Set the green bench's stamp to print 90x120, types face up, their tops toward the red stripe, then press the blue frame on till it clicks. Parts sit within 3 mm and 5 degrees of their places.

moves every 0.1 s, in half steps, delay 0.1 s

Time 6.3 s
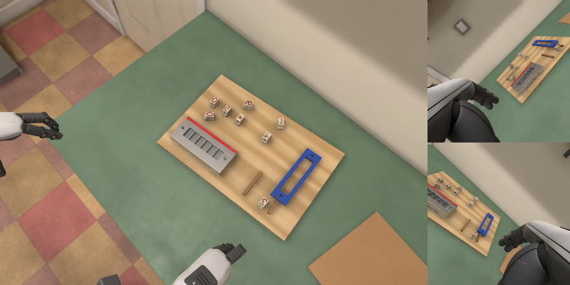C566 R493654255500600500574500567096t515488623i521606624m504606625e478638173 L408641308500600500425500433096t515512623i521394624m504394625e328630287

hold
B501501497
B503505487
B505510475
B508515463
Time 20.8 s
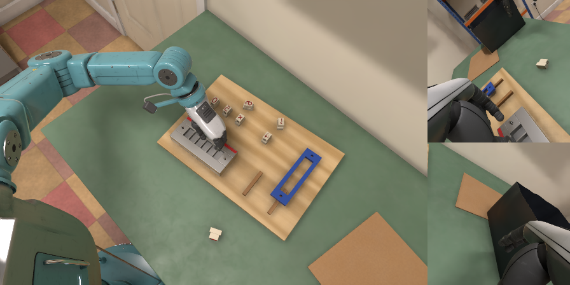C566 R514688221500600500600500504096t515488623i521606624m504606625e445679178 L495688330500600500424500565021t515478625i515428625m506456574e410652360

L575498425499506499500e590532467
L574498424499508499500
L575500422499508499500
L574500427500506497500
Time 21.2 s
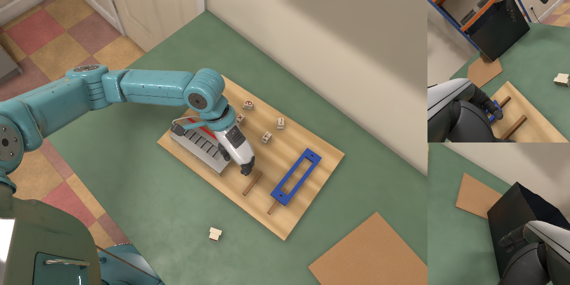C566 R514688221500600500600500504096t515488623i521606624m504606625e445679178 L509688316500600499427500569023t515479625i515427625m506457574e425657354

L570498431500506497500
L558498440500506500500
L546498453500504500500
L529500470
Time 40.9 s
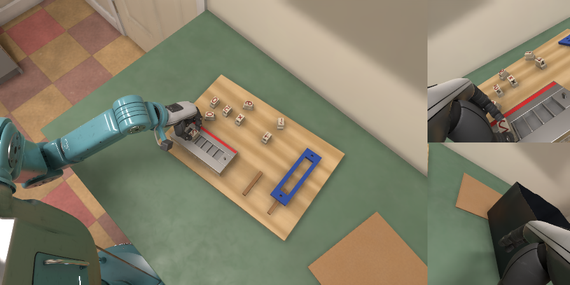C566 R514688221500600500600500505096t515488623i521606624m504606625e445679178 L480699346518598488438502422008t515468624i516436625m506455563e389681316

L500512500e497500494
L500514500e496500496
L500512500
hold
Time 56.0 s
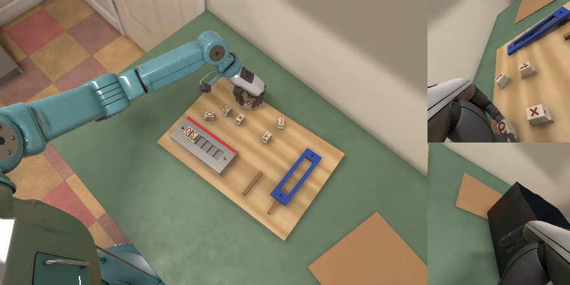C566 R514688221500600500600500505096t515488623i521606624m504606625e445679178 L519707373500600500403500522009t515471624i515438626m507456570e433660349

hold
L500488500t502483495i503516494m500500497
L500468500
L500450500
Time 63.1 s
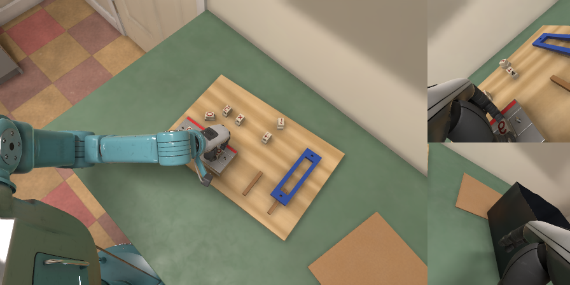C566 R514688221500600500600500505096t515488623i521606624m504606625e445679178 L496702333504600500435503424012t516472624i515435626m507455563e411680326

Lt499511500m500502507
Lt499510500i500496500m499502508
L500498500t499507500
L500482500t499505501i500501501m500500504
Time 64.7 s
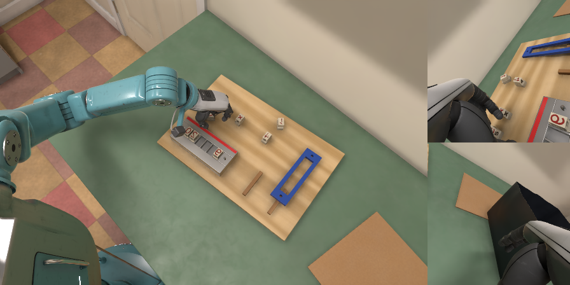C566 R514688221500600500600500505096t515488623i521606624m504606625e445679178 L495691351501600499406501466023t515480624i515427625m507457574e403667346

L488502541500536500500
L487506540501534501500
L485512538501532501500
L488524530500524500500
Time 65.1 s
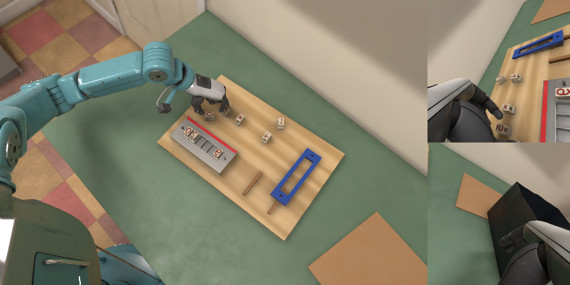C566 R514688221500600500600500505096t515488623i521606624m504606625e445679178 L491692361500600500400500494023t515480624i515427625m507457574e398659353

L492532520500516500500
L497524509500508500500
hold
hold
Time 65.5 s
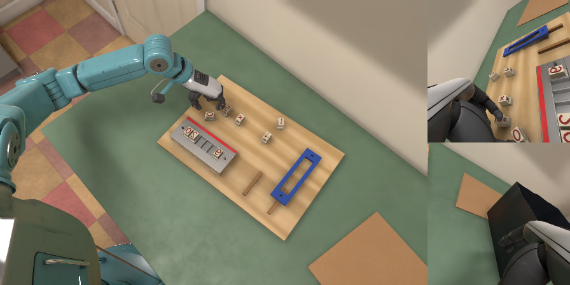C566 R514688221500600500600500505096t515488623i521606624m504606625e445679178 L490697364500600499400500505023t515480624i515427625m507457574e397659353

hold
L500518500
L501534501
L501538501
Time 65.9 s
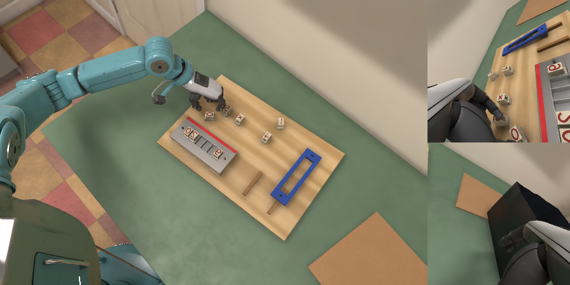C566 R514688221500600500600500505096t515488623i521606624m504606625e445679178 L490701364500600499400500505023t515480624i515427625m507457574e397660352

L500534500
L499528499
L500522500
L500512500
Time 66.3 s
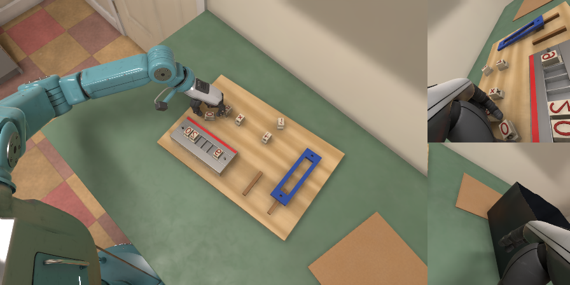C566 R514688221500600500600500505096t515488623i521606624m504606625e445679178 L490706364500600499400500505023t515480624i515427625m507457574e397662351

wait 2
L500500500
Lt500497500i500502500
Lt500495500i500504500
Li500504500
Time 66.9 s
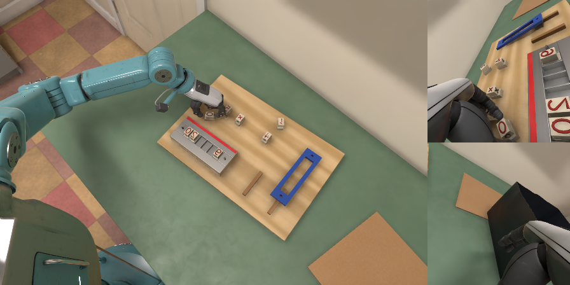C566 R514688221500600500600500505096t515488623i521606624m504606625e445679178 L490707364500600499400500505020t515478624i515429625m507457574e397662350

Lt500495500i500504500
Lt500496500i500505500
Lt500496500
Lt500496500i500505500
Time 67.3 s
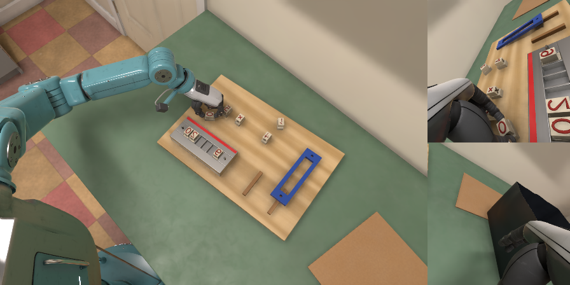C566 R514688221500600500600500505096t515488623i521606624m504606625e445679178 L490707364500600499400500505013t516473624i516433625m507457574e397662350

Lt500496500i500505500
Lt500498500i499500500
Lt500495498i501505498
Lt501489496i502511496m500500497
Lt501485495i503516495
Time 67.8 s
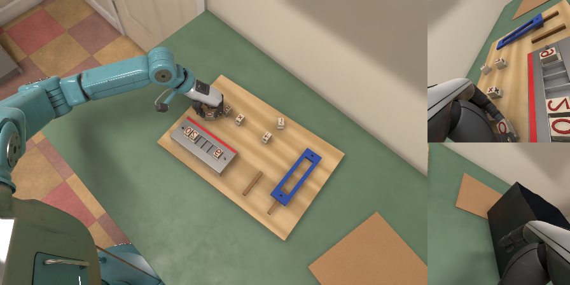C566 R514688221500600500600500505096t515488623i521606624m504606625e445679178 L490707364500600499400500505009t516470624i515436625m507457574e397662350

Li502514496m500500497
Lm500500497
Lm500500497
Lm500500497
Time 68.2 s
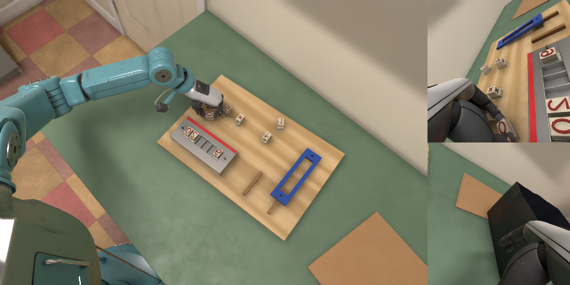C566 R514688221500600500600500505096t515488623i521606624m504606625e445679178 L490707364500600499400500505008t516470624i516437625m507456570e397662350

hold
Lm500500497
hold
L500496500m500500497
L500478500
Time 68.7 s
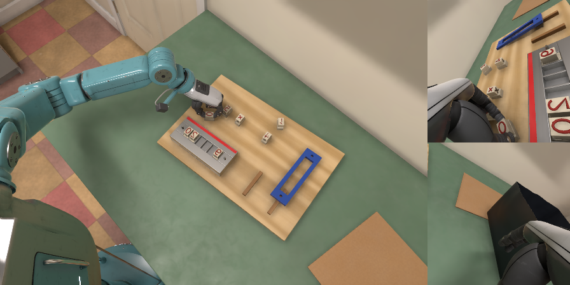C566 R514688221500600500600500505096t515488623i521606624m504606625e445679178 L490707364500600499400500505008t516469624i516437625m507456566e397662350

L500458500
L501446501m500499498
L501442499500498500500
L503440494500492500500
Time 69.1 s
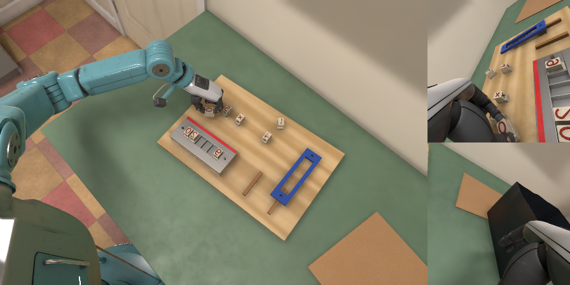C566 R514688221500600500600500505096t515488623i521606624m504606625e445679178 L490700364500600500400500505008t516469624i516437625m507456564e397660352

L503444486500486500500
L507460476499476501500
L509478467499468501500
L509490462500464500500
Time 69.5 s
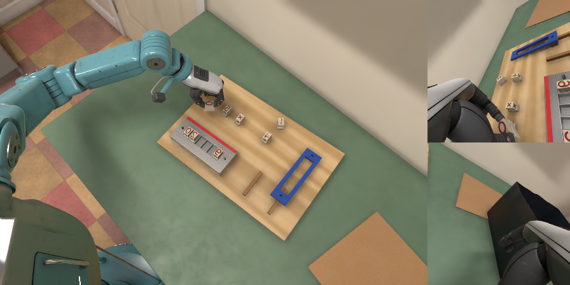C566 R514688221500600500600500505096t515488623i521606624m504606625e445679178 L491688361500600499400500491009t516469624i516437625m507455563e398659354

L506496462500462500500
L506498462500462500500
L505500460500462500500
L504500462500462500500
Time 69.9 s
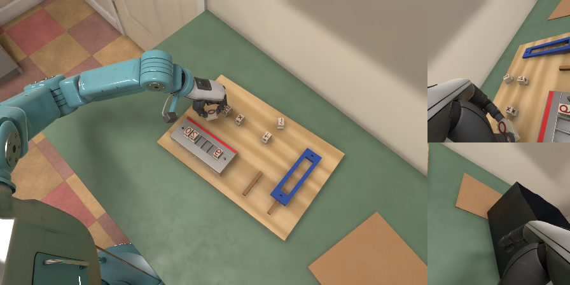C566 R514688221500600500600500504096t515488623i521606624m504606625e445679178 L493687352500600500407500464008t516469624i516437625m507455563e402664349

L501500462500462500500
L498500459500462500500
L498502459499464501500
L496508460499464501500
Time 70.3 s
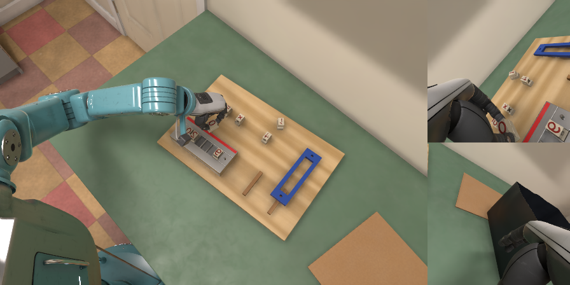C566 R514688221500600500600500504096t515488623i521606624m504606625e445679178 L493687345501600500418500442008t516469624i516437625m507455563e407668345

L495518462501466501500
L497530469501474501500
L498538479500484500500
L498528490
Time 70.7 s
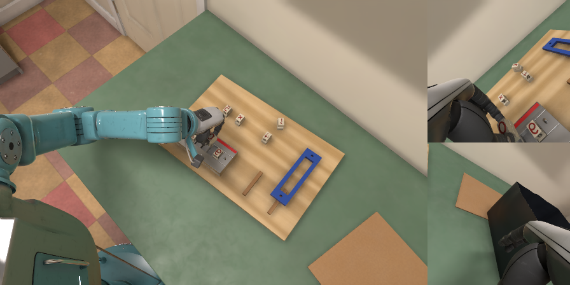C566 R514688221500600500600500504096t515488623i521606624m504606625e445679178 L492692337500600500435500424008t516469624i516437625m507455563e411675336

hold
L500502500500500500500
L500500500
L500502500
L501510499500498500500
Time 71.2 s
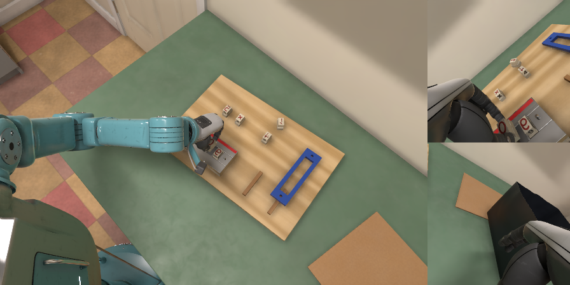C566 R514688221500600500600500505096t515488623i521606624m504606625e445679178 L492694336500600500437500422008t516469624i516437625m507455563e411675335

L503520494501496499500
L501520496
L500516500
L500514500
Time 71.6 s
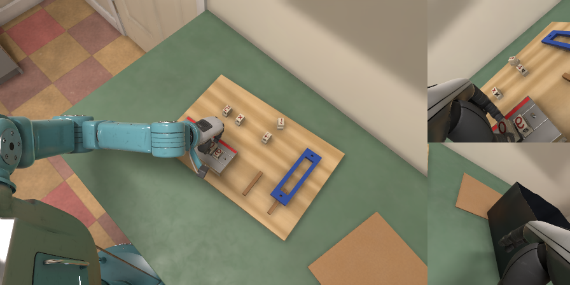C566 R514688221500600500600500505096t515488623i521606624m504606625e445679178 L492698336501600500438501421008t516469624i516437625m507455563e410676334

L500512500
L500510500
L500510500
L500512500
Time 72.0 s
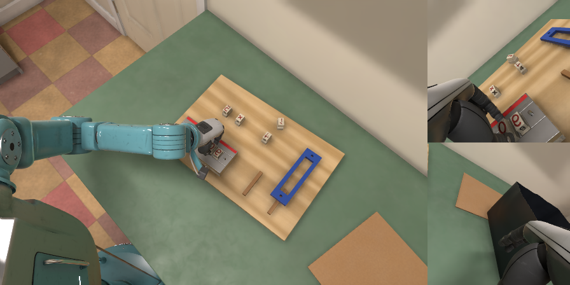C566 R514688221500600500600500505096t515488623i521606624m504606625e445679178 L492700336501600500438501421008t516469624i516437625m507455563e409676334

L500514500
hold
hold
hold
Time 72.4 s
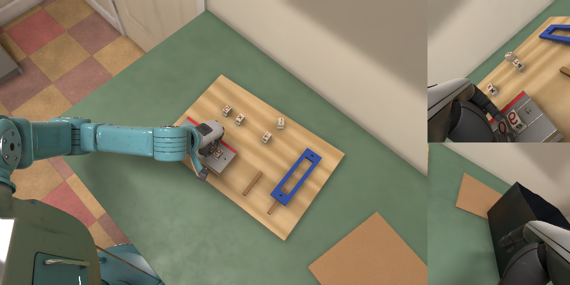C566 R514688221500600500600500505096t515488623i521606624m504606625e445679178 L492702336501600500438501421008t516469624i516437625m507455563e408676333

Lt501493498i501507498
Lt500499500i500501500
Lt500501500i500499500
Lt500501500i500498500
Lt500502500i500498500
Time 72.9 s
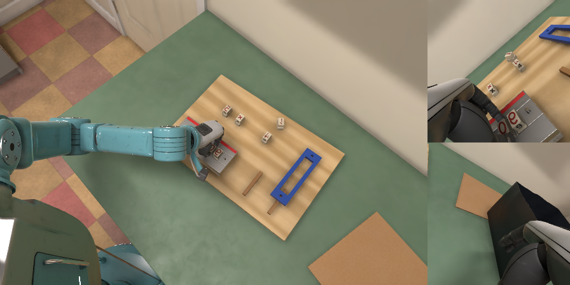C566 R514688221500600500600500505096t515488623i521606624m504606625e445679178 L492702336501600500438501421011t515471624i516436625m507455563e408676333

Lt500503500i500497500
Lt500508500i500492500m500501504
Lt500509500i500491500m500502507
Lt500509500i500491500m499501509
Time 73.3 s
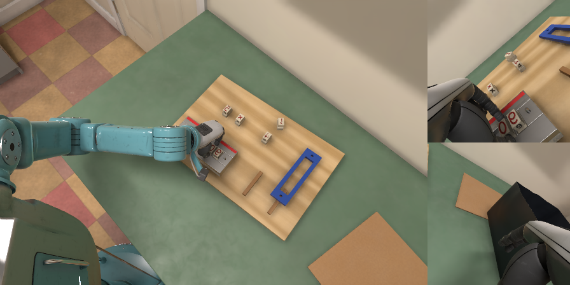C566 R514688221500600500600500505096t515488623i521606624m504606625e445679178 L492702336501600500438501421020t515478624i516429625m507457566e408676333

Li499494500
L500490500t500504500m500499504
L501470501t500496500i500502500
L512460514t501487499i501511499m500500499
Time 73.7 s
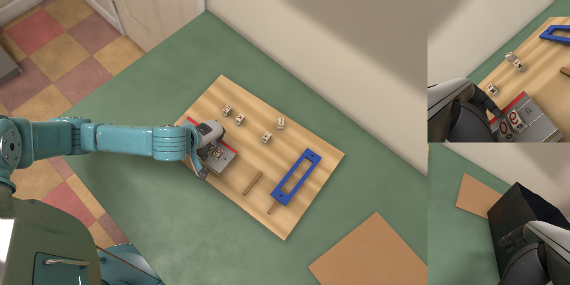C566 R514688221500600500600500505096t515488623i521606624m504606625e445679178 L492700336501600500438501421027t515482624i515424625m506456573e409676333

L526464533t501478496i502520496m500500497
L542474554499500501500t500501500i500499500m500500502
L554486571i499493501m500500502
L558496578500502500500t499512502i499490502
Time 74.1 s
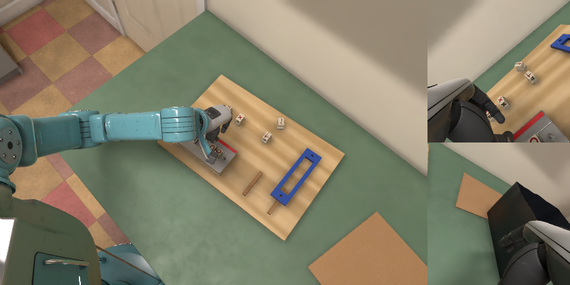C566 R514688221500600500600500505096t515488623i521606624m504606625e445679178 L499694344501600500438500421011t516471623i516433624m506457573e415674336

L558502578m500500501
L551508566500502500500
L538516550
L523518531
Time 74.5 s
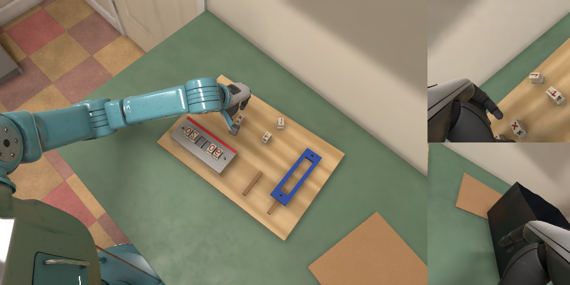C566 R514688221500600500600500505096t515488623i521606624m504606625e445679178 L511696360499600499437499422023t515480624i515427625m506457574e425669341

hold
L503502503
hold
hold
L500518497
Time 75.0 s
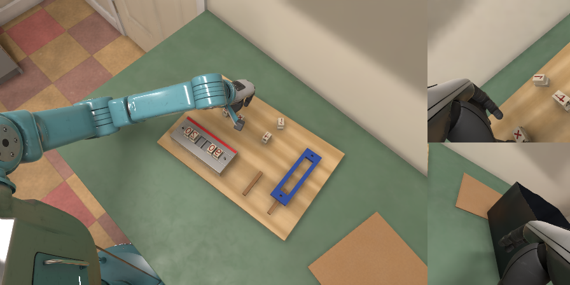C566 R514688221500600500600500505096t515488623i521606624m504606625e445679178 L512697362500600499437500422023t515480624i515427625m506457574e426669341

L500536497500498500500e493506496
L500542497
L500536500
L501530499
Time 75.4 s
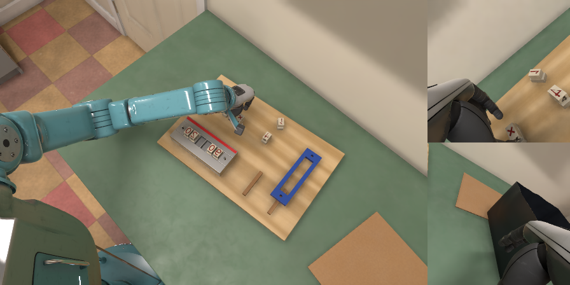C566 R514688221500600500600500505096t515488623i521606624m504606625e445679178 L512703361500600500438500422023t515480624i515427625m506457574e425670340

L501522499
L500512500
hold
hold
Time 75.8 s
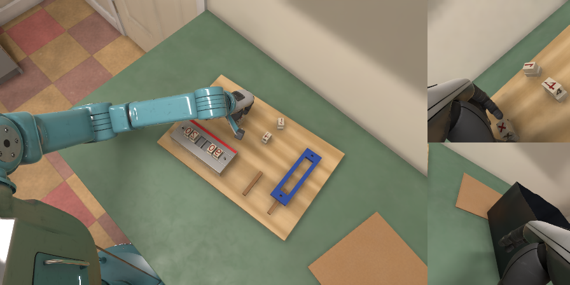C566 R514688221500600500600500505096t515488623i521606624m504606625e445679178 L512707361500600499438500422023t515480624i515427625m506457574e424671339

hold
Lt500495500i500504500
hold
Li500504500
Lt500496500i500504500
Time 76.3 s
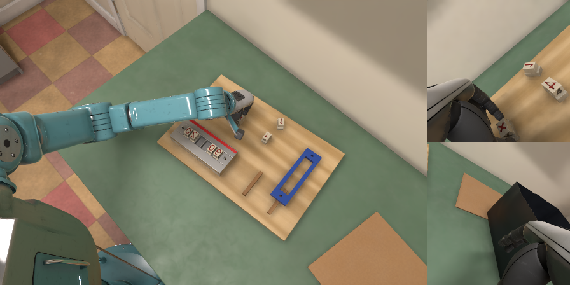C566 R514688221500600500600500505096t515488623i521606624m504606625e445679178 L512707361500600500438500422018t515476624i516430625m506457574e424671339

Li500504500
Lt500497500i500504500
Lt500497500i500504500
Lt500496500i500504500
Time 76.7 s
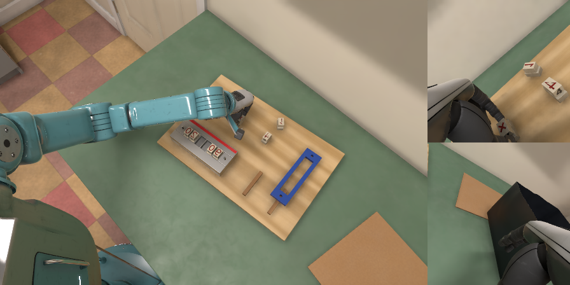C566 R514688221500600500600500505096t515488623i521606624m504606625e445679178 L512707361500600500438500422011t515472624i516435625m506457574e424671339

Lt500496500i500504500
Lt500498499i500503499
Lt501492497i501508497m500500498
Lt501486496i502514495m500500497
Lt501485496m500500497
Li502513496m500500497
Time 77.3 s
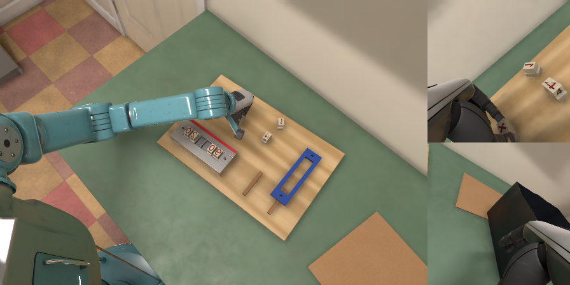C566 R514688221500600500600500505096t515488623i521606624m504606625e445679178 L512707361500600500438500422008t515470624i516437625m507457572e424671339

Li502514496m500500497
Lm500500497
Lm500500497
hold
Lm500500497
L500488500
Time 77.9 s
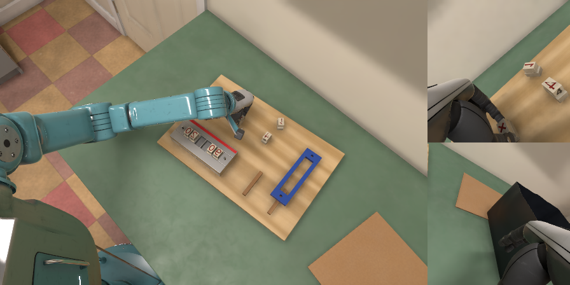C566 R514688221500600500600500505096t515488623i521606624m504606625e445679178 L512707361500600500438500422008t515470624i515437625m507456567e424671339

L500468500m500500497
L499450499
L496442496
L486446489m500499499
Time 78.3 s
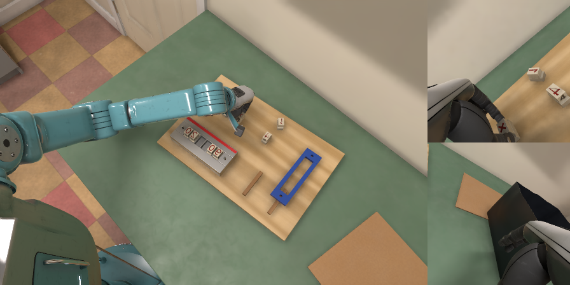C566 R514688221500600500600500505096t515488623i521606624m504606625e445679178 L512701361500600500438500422008t515470624i515437625m507456564e425670340

L473454476
L455466460
L440478444
L428492433
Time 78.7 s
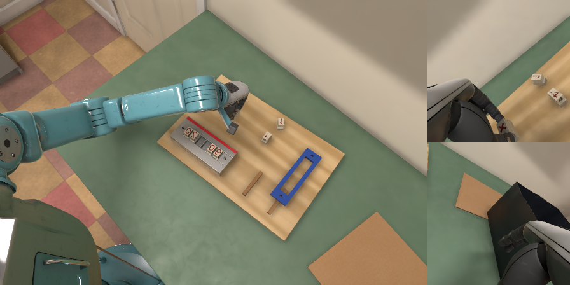C566 R514688221500600500600500505096t515488623i521606624m504606625e445679178 L507691356501600500438500422009t515470624i515437625m507455563e423670341

L425502431e440516487
L435514437
L453526454
L473526474
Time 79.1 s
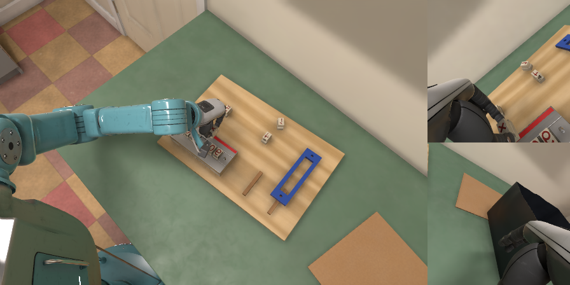C566 R514688221500600500600500505096t515488623i521606624m504606625e445679178 L491692341501600500438500422009t515470624i515437625m507455563e409674337

L488514489499502501500
hold
hold
hold
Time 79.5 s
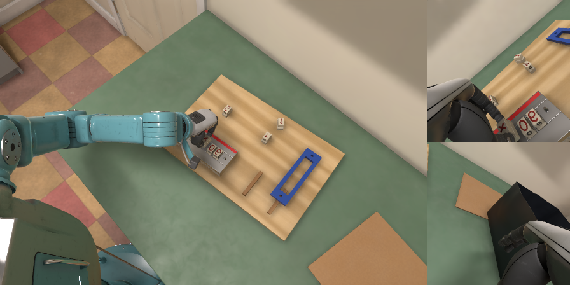C566 R514688221500600500600500505096t515488623i521606624m504606625e445679178 L488694339500600499437500422009t515470624i515437625m507455563e407674337

L500510500499500499500
L499522501
L499524501497500500500
L500518500
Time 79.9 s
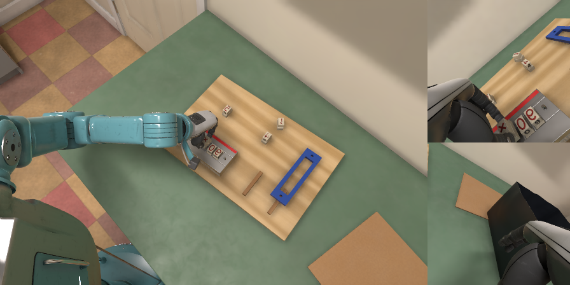C566 R514688221500600500600500505096t515488623i521606624m504606625e445679178 L488697339501600499437499422009t515470624i515437625m507455563e405675336

L500512500
L500510500
L500510500
L500512500
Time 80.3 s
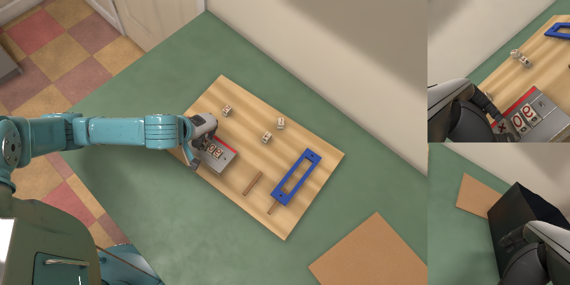C566 R514688221500600500600500505096t515488623i521606624m504606625e445679178 L488700339501600498437499422009t515470624i515437625m507455563e404675335

L499514499
L499514499
L500508500
hold
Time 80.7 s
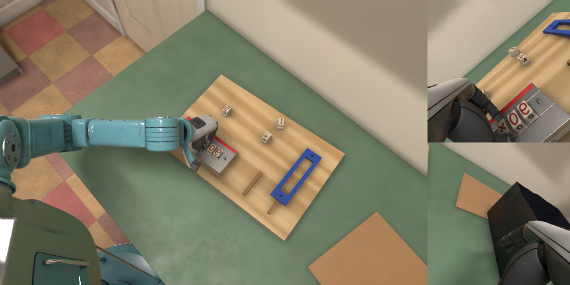C566 R514688221500600500600500505096t515488623i521606624m504606625e445679178 L488702339501600498437499422009t515470624i515437625m507455563e403675335

L500504500500500500500
hold
Lt500489497i502510497
Lt500496499i501504499
Lt500501500i500499500
Lt500501500
